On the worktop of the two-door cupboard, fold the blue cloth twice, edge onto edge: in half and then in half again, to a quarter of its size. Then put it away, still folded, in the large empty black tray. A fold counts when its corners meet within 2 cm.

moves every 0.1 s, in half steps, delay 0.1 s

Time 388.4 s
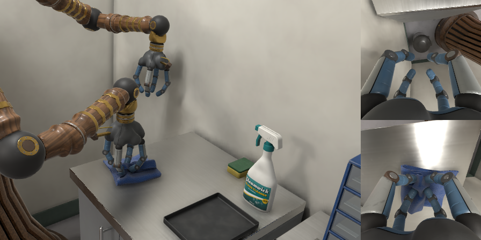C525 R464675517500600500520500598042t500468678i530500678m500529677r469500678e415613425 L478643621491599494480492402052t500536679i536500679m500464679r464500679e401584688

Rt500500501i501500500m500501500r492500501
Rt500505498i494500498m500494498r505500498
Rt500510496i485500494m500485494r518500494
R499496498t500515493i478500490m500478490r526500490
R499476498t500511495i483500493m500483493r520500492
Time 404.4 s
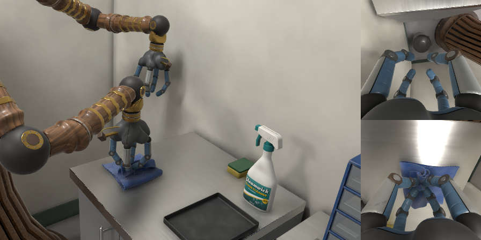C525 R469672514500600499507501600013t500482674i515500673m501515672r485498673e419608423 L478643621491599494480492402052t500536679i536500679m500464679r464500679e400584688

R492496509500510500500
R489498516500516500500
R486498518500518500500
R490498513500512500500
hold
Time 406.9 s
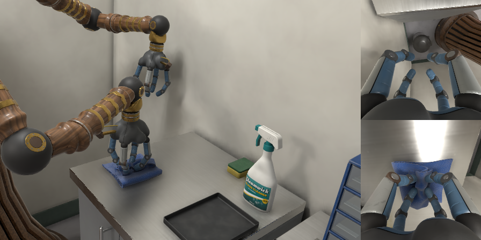C525 R468675520500600500520500598038t500472679i529500680m500530680r471500679e418612429 L478643621491599494480492402052t500536679i536500679m500464679r464500679e400584688

Rt500496500
Rm500499500
R498498497t500497500i502500500m500502500r496500500
Rt500497500
Rr497500500
Rt500499500
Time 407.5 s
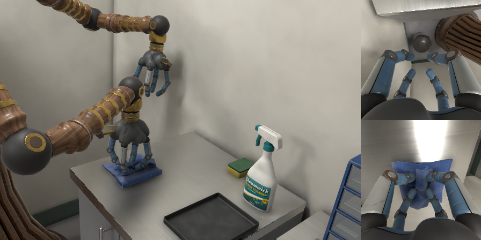C525 R468675520500600500520500598047t500466679i533500679m500532679r468500679e418612429 L478643621491599494480492402052t500536679i536500679m500464679r464500679e400584688

Rt500498500i504500499m500504500r496500500
R499498498
Ri503500500
hold
Rt500496500i503500500m500504500r497500500
Ri503500500
hold
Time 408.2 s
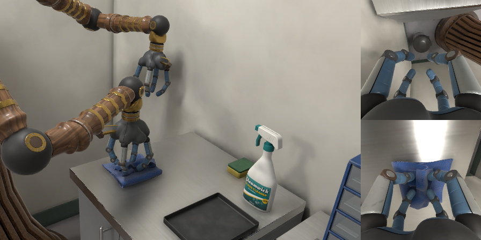C525 R468675520500600500520500598055t500463679i537500679m500537679r463500678e418612429 L478643621491599494480492402052t500536679i536500679m500464679r464500679e400584688

Rt500499500
Rt500497500i504500500m500504500r496500500
Rm500503500
hold
Ri501500500
Rt500496500i503500500m500504500r496500500
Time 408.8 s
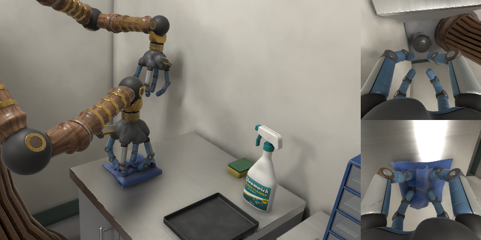C525 R468675520500600500520500598065t500458679i543500679m500542679r458500678e418612429 L478643621491599494480492402052t500536679i536500679m500464679r464500679e400584688

R497498500
Rm500503500
hold
R498498497t500498500i503500500m500502500r497500500
Rm500502500
Ri502500500
R499498498
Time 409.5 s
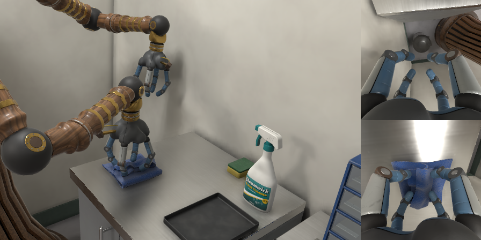C525 R468675520500600500520500598075t500453679i548500679m500547679r453500678e418612429 L478643621491599494480492402052t500536679i536500679m500464679r464500679e400584688

R499492498
R497482500
R497476500
R499474498e514488499
R499474498e514486499
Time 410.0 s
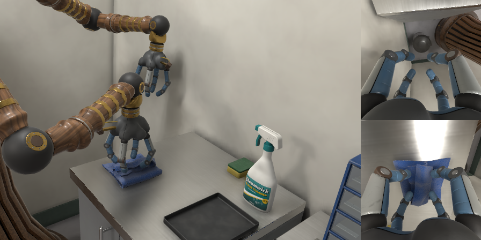C525 R468671520500600500520500598075t500452679i548500679m500547679r452500678e419611429 L478643621491599494480492402052t500536679i536500679m500464679r464500679e400584688

R498474497
R496480498
hold
R499496498
hold
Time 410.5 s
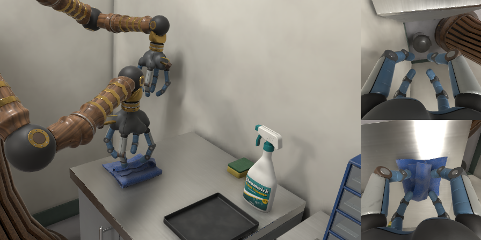C525 R467666520500600500520500598076t500452679i548500679m500547679r452500678e421609428 L478643621491599494480492402052t500536679i536500679m500464679r464500679e400584688

hold
R520500477500496500500t500505500i494500500m500494500r505500500
R541500458500492500500t500511500i489500500m500489500r510500500
R546500454500492500500t500511500i488500500m500488500r511500500
R539498459500492500500t500511500i489500500m500489500r511500500
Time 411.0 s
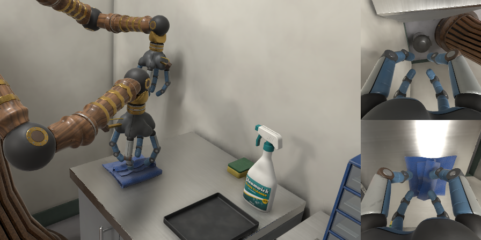C525 R474666515500600500516500599061t500460679i541500679m500540679r458500679e421607426 L478643621492599494480492402052t500536679i536500679m500464679r464500679e400584688

R531498465502494499500t500504500i494500500m500494500r504500500
R523502474500496497500t500504500i496500500m500496500r504500500
R514506482t500502499i496500498m500496498r503500499
R509512485t500508497i488500495m500488495r511500496
R506522488500500500500t500499500i499500500m500499500r499500500
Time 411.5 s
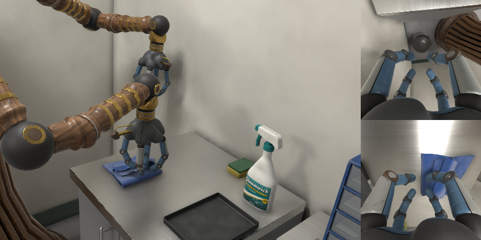C525 R481668507500600500512500599043t500469678i531500678m500531678r467500678e422604422 L478643621492599494480492402052t500536679i536500679m500464679r464500679e400584688

R503530490t500503499i495500498m500494498r505500498
R499526496t500497502i506500503m500506503r497500503
R494516502m500505502r499500502
R482508519i505500502
R467502539e506506518
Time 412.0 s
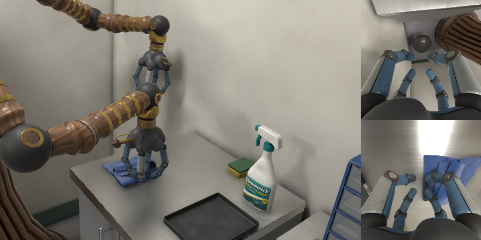C525 R481674507500600500512500599042t500469679i531500679m500530679r468500679e420606422 L478643621491599494480492402052t500536679i536500679m500464679r464500679e400584688

R452500555
R445500563
R445500563
R448500561
R450500557
